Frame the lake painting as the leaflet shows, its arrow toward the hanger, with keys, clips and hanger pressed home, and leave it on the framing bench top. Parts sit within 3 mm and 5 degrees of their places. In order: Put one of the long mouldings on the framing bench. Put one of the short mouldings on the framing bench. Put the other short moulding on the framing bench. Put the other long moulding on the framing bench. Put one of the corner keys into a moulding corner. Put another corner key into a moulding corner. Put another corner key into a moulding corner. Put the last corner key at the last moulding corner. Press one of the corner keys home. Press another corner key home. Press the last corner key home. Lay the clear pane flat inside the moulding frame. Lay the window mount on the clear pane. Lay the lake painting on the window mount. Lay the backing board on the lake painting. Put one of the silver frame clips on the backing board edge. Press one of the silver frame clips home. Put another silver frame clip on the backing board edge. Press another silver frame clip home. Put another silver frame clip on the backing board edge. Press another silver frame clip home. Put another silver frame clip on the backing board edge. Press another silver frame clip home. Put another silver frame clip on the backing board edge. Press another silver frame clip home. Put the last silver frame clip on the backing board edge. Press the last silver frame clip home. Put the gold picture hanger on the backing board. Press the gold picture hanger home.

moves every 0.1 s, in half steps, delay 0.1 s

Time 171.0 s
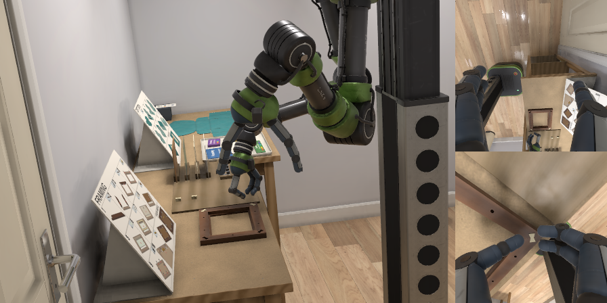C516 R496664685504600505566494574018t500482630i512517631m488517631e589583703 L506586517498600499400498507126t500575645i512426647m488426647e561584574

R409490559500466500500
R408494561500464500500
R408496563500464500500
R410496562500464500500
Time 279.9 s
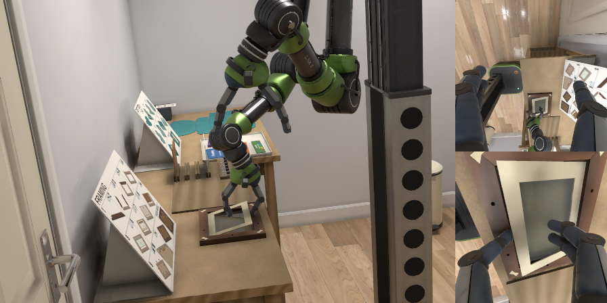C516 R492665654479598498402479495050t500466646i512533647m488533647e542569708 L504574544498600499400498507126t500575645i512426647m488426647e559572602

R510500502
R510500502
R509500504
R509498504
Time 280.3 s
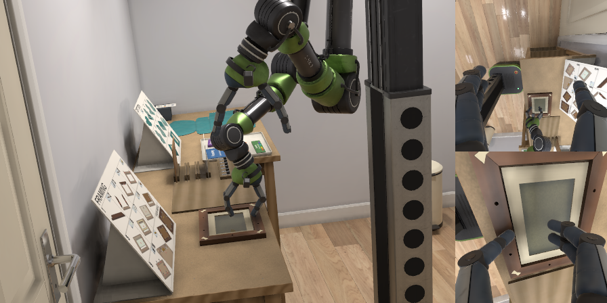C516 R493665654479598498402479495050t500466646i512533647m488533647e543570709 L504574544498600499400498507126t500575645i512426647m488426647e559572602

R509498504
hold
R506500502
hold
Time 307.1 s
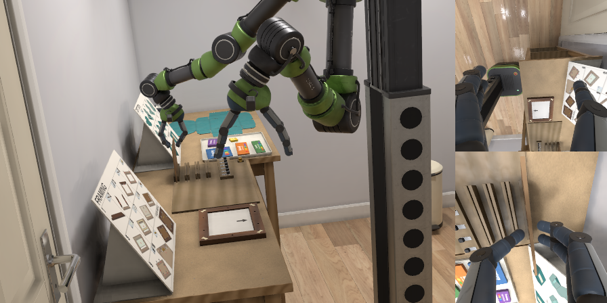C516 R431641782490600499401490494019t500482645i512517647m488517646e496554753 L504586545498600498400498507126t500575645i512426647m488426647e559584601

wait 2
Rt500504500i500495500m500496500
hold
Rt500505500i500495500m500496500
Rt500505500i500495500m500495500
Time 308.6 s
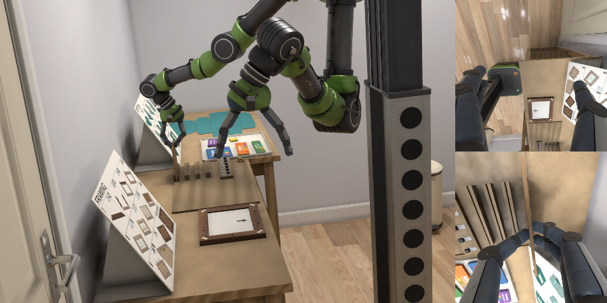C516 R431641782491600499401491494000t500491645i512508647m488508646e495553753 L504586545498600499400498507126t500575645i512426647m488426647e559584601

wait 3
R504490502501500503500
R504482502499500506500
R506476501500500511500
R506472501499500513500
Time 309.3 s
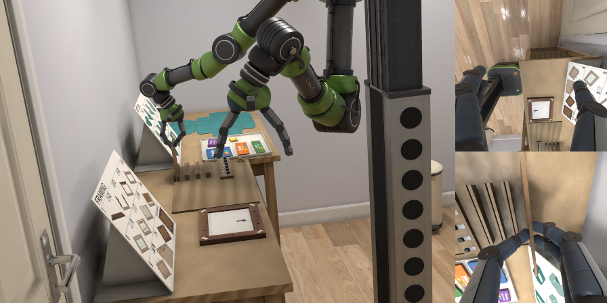C516 R431640782490599499401490494000t500492645i512508647m488508646e497555753 L504586545498600498400498507126t500575645i512426647m488426647e559584601

R507474499499500513500
R504474500499498513500
R504478500499498513500
R503478497498500514500
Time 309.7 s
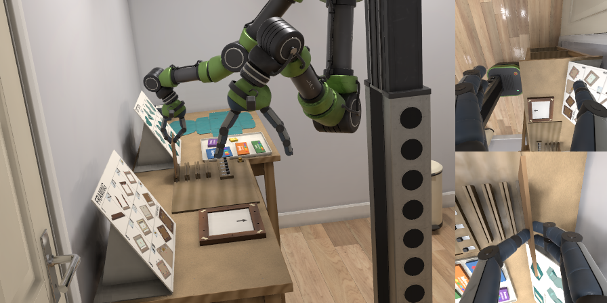C516 R432636782483598499402483494000t500492645i512508647m488508646e504562751 L504586545498600499400498507126t500575645i512426647m488426647e559584601

R506484485498500514500
R510488467498500514500
R514494443499500517500
R516496422498500519500
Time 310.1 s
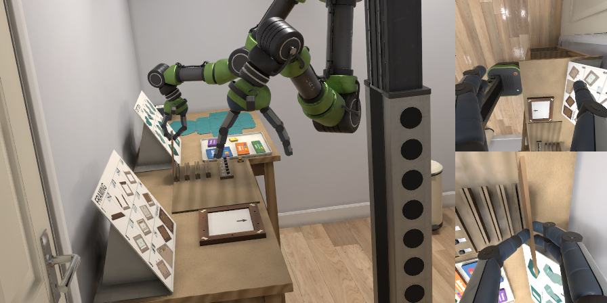C516 R432634780475597498403475494000t500492645i512508647m488508646e510567749 L504586545498600498400498507126t500575645i512426647m488426647e559584601

R519496406498500519500
R518496397498500519500
R519498391499500517500
R519500391498500514500
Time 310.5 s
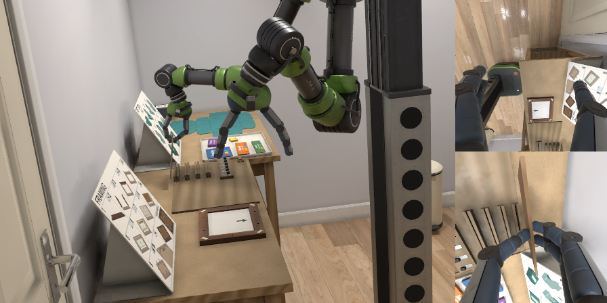C516 R434633764464593498407464494000t500492645i512508647m488508646e523577739 L504586545498600498400498507126t500575645i512426647m488426647e559584601

R517502390499500513500
R519502391497500512500
R520502389498500510500
R524502388498500510500
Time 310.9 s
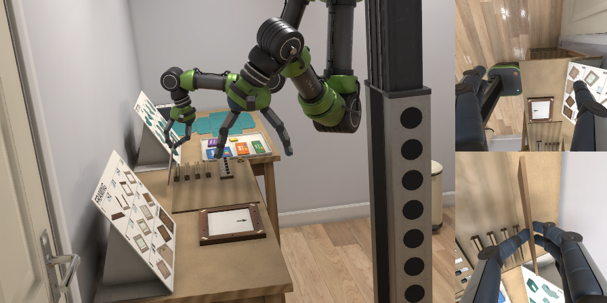C516 R436633748458591498409458494000t500492645i512508647m488508646e529580734 L504586545498600499400498507126t500575645i512426647m488426647e559584601

R531500392
R542500396498498506500t500512495m500489495
R553500403498498504500
R560504406
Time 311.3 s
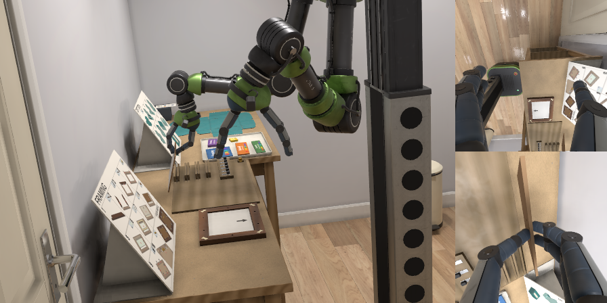C516 R440633730454589497411454495000t500492645i512508647m488508646e537583728 L504586544498600499400498507126t500575645i512426647m488426647e559584601

R566504408499500502500
R567504409
R568502407499500502500
R568502407
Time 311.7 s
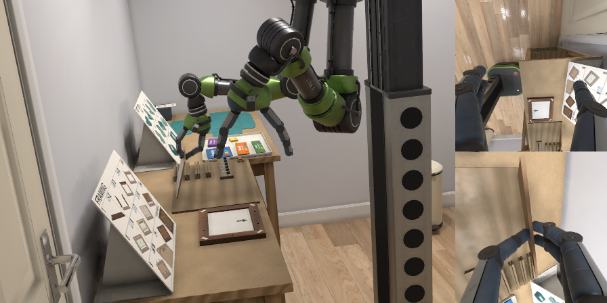C516 R451634712453588497412453494000t500492645i512508647m488508646e549585725 L504586544498600499400498507126t500575645i512426647m488426647e559584601

R568504407
R569504410497500501500
R569504410
R570504413497498503500
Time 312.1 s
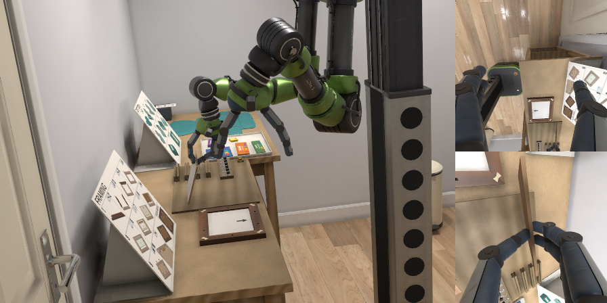C516 R461635699452588498412452494000t500492645i512508647m488508646e554586725 L504586544498600499400498507126t500575645i512426647m488426647e559584601

R568502412
R567502411499498502500
R562502407499500502500
R558504405
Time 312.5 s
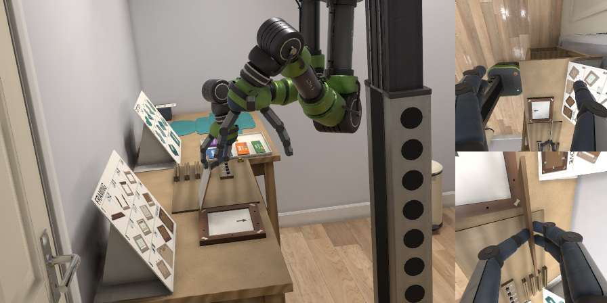C516 R473635682451587497413451494000t500492645i512508647m488508646e560586726 L504586544498600499400498507126t500575645i512426647m488426647e559584601

R547508401
R535508398
R524508404
R519506415
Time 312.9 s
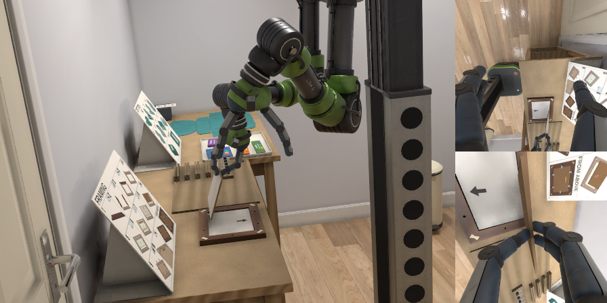C516 R479637667450587497413450494000t500492645i512508647m488508646e558586724 L504586544498600499400498507126t500575645i512426647m488426647e559584601

R515504435
R511504455
R507502475
hold
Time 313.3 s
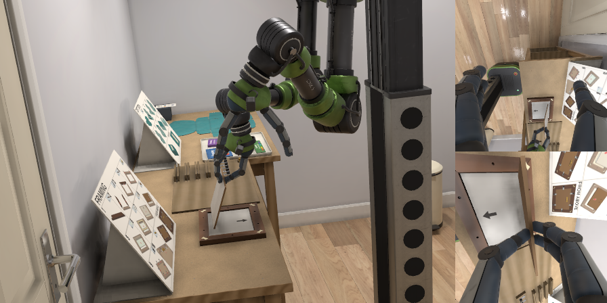C516 R482638655450587497413450494000t500492645i512508647m488508646e554585718 L504586544498600499400498507126t500575645i512426647m488426647e559584601

hold
hold
hold
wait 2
R500498504
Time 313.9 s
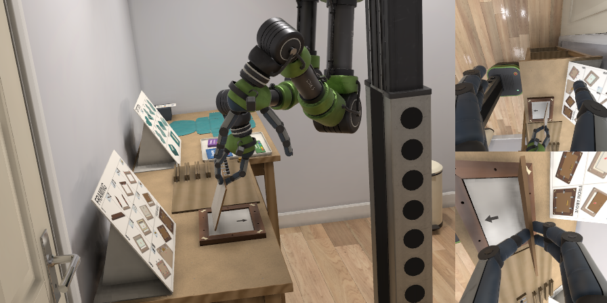C516 R482638653451587497413451494000t500492645i512508647m488508646e553585718 L504586544498600499400498507126t500575645i512426647m488426647e559584601

hold
hold
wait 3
R498500504497500501500
R496502505496500500500
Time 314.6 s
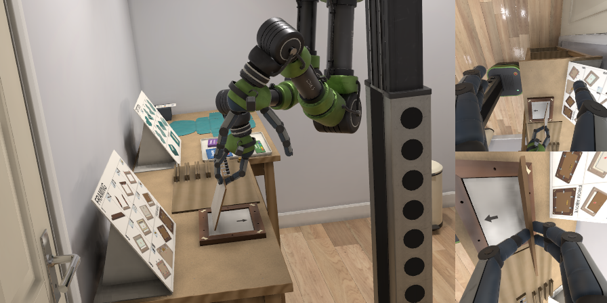C516 R482638653451587497413451494000t500492645i512508647m488508646e553585718 L504586544498600499400498507126t500575645i512426647m488426647e559584601

R494504504
R494504504496500500500
R494504504496500500500
R496504505
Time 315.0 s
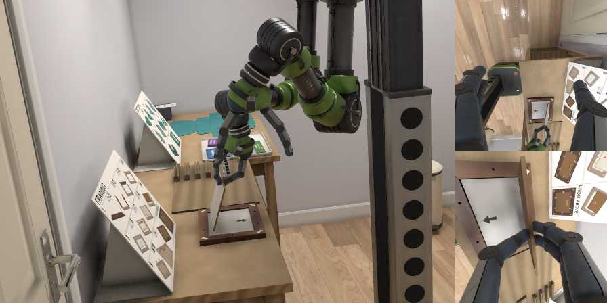C516 R480639654451587495413450496000t500492645i512508647m488508646e553585718 L504586544498600499400498507126t500575645i512426647m488426647e559584601

R497506503
R498506504t500511495m500488494
R499506502
R500506504
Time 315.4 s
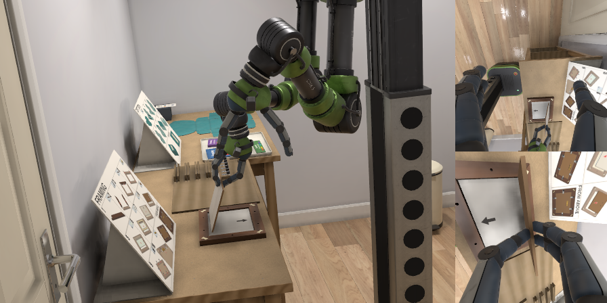C516 R480640654451587494413450496000t500492645i512508647m488508646e553585718 L504586544498600499400498507126t500575645i512426647m488426647e559584601

R500506504
hold
R500502504500502500500
R500502500502502501500
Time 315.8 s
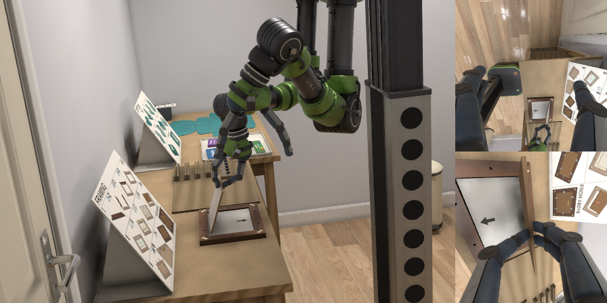C516 R479641654451587494413450496000t500492645i512508647m488508646e553585718 L504586544498600499400498507126t500575645i512426647m488426647e559584601

R499502497504502500500
R500502496
R497502497504502500500
R499502497
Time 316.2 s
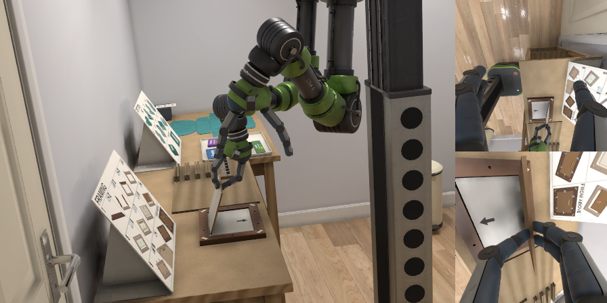C516 R479642654451587496413451496000t500492645i512508647m488508646e552585717 L504586544498600499400498507126t500575645i512426647m488426647e559584601

hold
hold
hold
R507502503t500508496i500491496m500492496
R512504503500498500500t500503499i500497499m500497499
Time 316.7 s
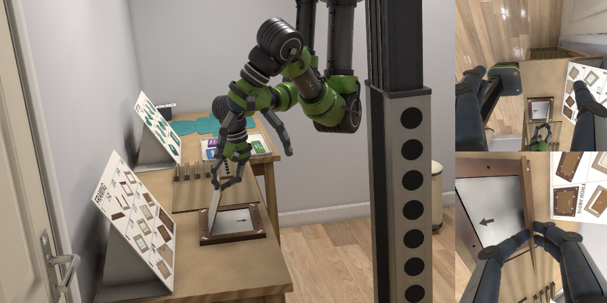C516 R479642653451587497413451496000t500492645i512508647m488508646e551585716 L504586544498600499400498507126t500575645i512426647m488426647e559584601

R520508504t500499500i500501500m500501500
R524512504t500498500i500502500m500502500
R526516505500498500500t500497500i500503500m500503500
R524518504501498498500t500496500i500504500m500504500
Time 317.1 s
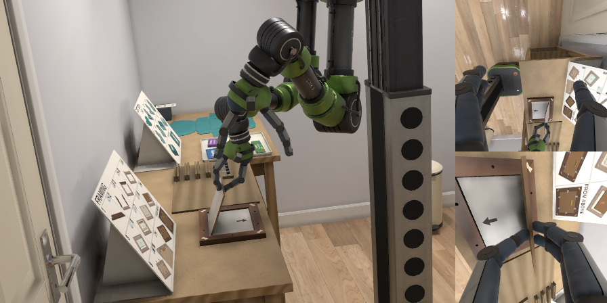C516 R481643654451587497413451496003t500490645i512509647m488510646e553585717 L504586544498600499400498507126t500575645i512426647m488426647e559584601

R523520503500498496500t500488500i500512500m500512500
R520522504499500491500t500481500i500519500m500519500
R520524504500500489500t500481500i500519500m500519500
R517524505501500487500
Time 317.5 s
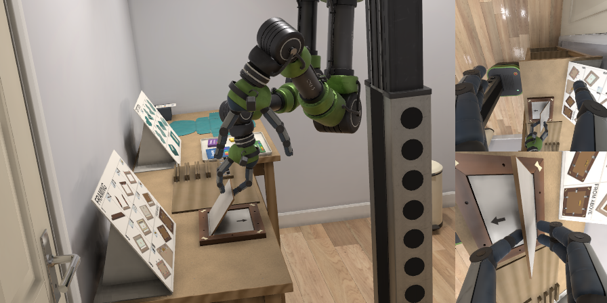C516 R485647654453588496412453495025t500478645i512520647m488520646e554585719 L504586544498600499400498507126t500575645i512426647m488426647e559584601

R516524503502500486500
R514524502502500486500
R514526504500500485500
R512526503499500487500
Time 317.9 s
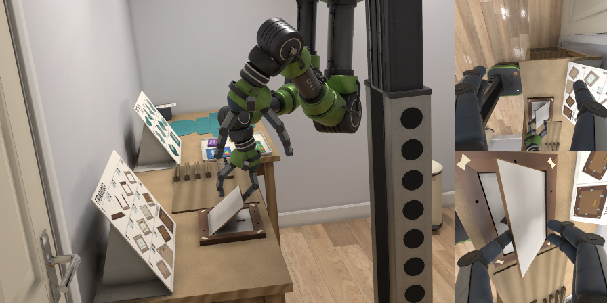C516 R487651654460591497409460494050t500466645i512533647m488533646e553585717 L504586544498600499400498507126t500575645i512426647m488426647e559584601

R512528503499500487500
R512526503501500487500
R512528503501500487500
R511526505501500487500
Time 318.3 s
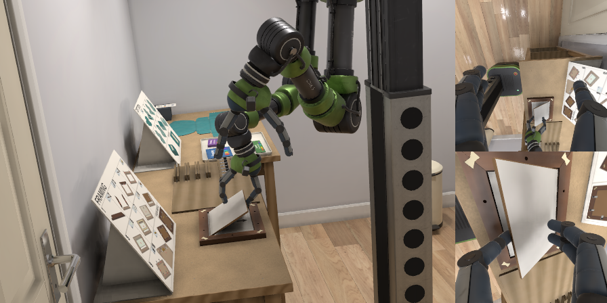C516 R489656654467594497406467494050t500465645i512533647m488533646e551585716 L504586544498600499400498507126t500575645i512426647m488426647e559584601

R510528502501500487500
R507528503501500487500
R506526502501500487500
R504522502500500489500
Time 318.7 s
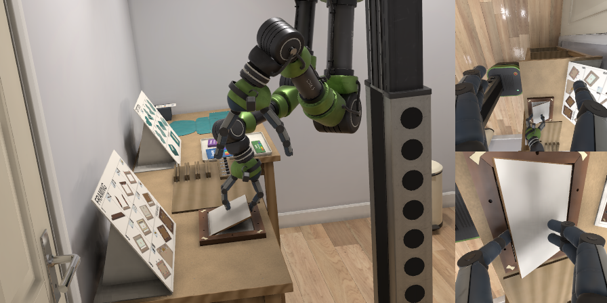C516 R491661654474596498404474494050t500465645i512533647m488533646e549584714 L504586544498600499400498507126t500575645i512426647m488426647e559584601

R504516502
R504512502500500496500
R504506502
hold
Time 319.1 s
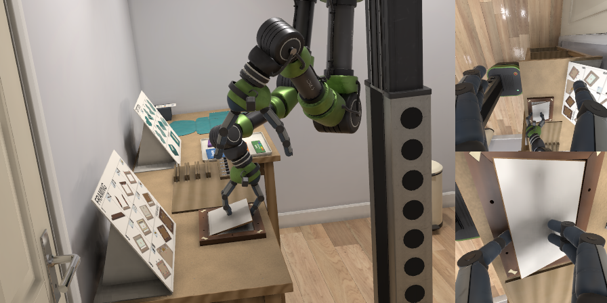C516 R491664654478598498403478494050t500465645i512533647m488533646e547584712 L504586544498600499400498507126t500575645i512426647m488426647e559584601

hold
hold
R499494502
R499488502498500504500
R497482501499500506500
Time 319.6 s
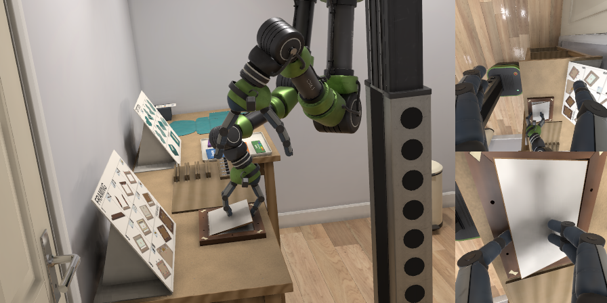C516 R491664654479598498402479494050t500465645i512533647m488533646e546583712 L504586544498600499400498507126t500575645i512426647m488426647e559584601

R498476499498500510500
R497474501500500511500
R497474501499500513500
R495474502499500513500
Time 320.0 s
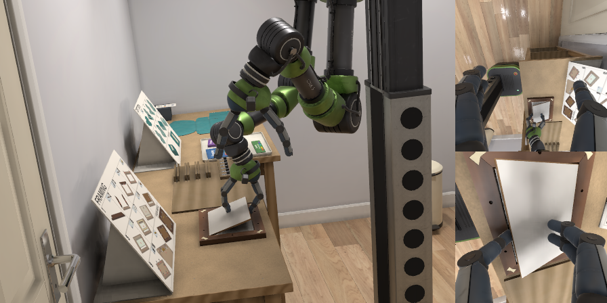C516 R491661654475597498403475494050t500465645i512533647m488533646e548584714 L504586544498600499400498507126t500575645i512426647m488426647e559584601

R493472501499500513500
R493474501499500513500
R493474501500500511500
R493474501499500513500
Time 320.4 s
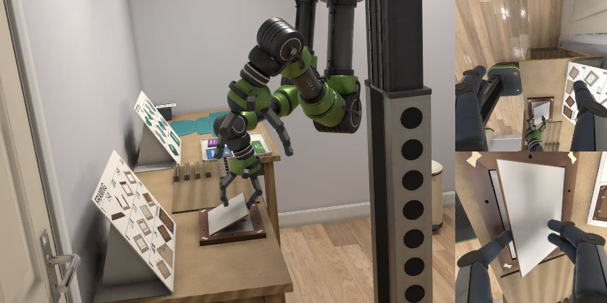C516 R489657654468595498405468494050t500465645i512533647m488533646e551585716 L504586544498600499400498507126t500575645i512426647m488426647e559584601

R491474501499500513500
R491474501499500513500t500501500
R489476500499500513500
R488476502499500513500
